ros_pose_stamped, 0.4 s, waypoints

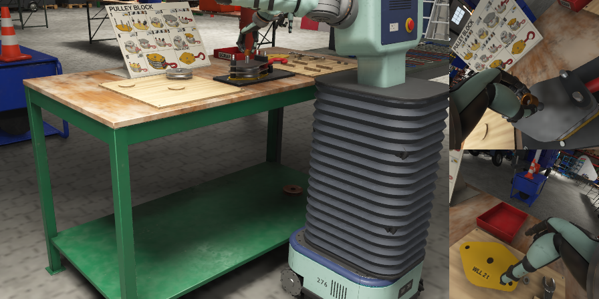R 633 -213 993, 0 44 -90, 100 0 0, 57, tips 13 -8 104, 13 86 105, 5 37 62. L 438 193 963, 0 0 -100, -96 -29 0, 19, tips 13 -24 104, 17 -56 105, 3 -56 105. Base. Camera -866 1477 1248, 70 -62 -35, -66 -75 1
right_pose: {position: {x: 0.6325, y: -0.2130, z: 0.9932}, orientation: {x: -0.688, y: -0.690, z: -0.157, w: 0.159}}
right_gripper: {position: 0.0567}
right_thumb: {thumb_x: 0.0128, thumb_y: -0.0077, thumb_z: 0.1041}
right_index: {index_x: 0.0127, index_y: 0.0864, index_z: 0.1047}
right_middle: {middle_x: 0.0053, middle_y: 0.0367, middle_z: 0.0625}
left_pose: {position: {x: 0.4380, y: 0.1931, z: 0.9631}, orientation: {x: -0.802, y: 0.597, z: -0.002, w: 0.001}}
left_gripper: {position: 0.0194}
left_thumb: {thumb_x: 0.0128, thumb_y: -0.0239, thumb_z: 0.1042}
left_index: {index_x: 0.0172, index_y: -0.0558, index_z: 0.1054}
left_middle: {middle_x: 0.0033, middle_y: -0.0560, middle_z: 0.1048}
base: {forward: 0.0000, left: 0.0000, turn_left: 0.000}

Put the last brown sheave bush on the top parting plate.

right_pose: {position: {x: 0.6325, y: -0.2132, z: 0.9930}, orientation: {x: -0.688, y: -0.691, z: -0.157, w: 0.159}}
right_thumb: {thumb_x: 0.0131, thumb_y: -0.0074, thumb_z: 0.1044}
right_index: {index_x: 0.0128, index_y: 0.0860, index_z: 0.1052}
right_middle: {middle_x: 0.0053, middle_y: 0.0367, middle_z: 0.0621}
left_pose: {position: {x: 0.4372, y: 0.1934, z: 0.9536}, orientation: {x: -0.802, y: 0.597, z: -0.002, w: 0.001}}
left_gripper: {position: 0.0044}
left_thumb: {thumb_x: 0.0137, thumb_y: -0.0353, thumb_z: 0.1012}
left_index: {index_x: 0.0170, index_y: -0.0472, index_z: 0.1031}
left_middle: {middle_x: 0.0036, middle_y: -0.0528, middle_z: 0.1037}
base: {forward: -0.0001, left: 0.0002, turn_left: 0.000}
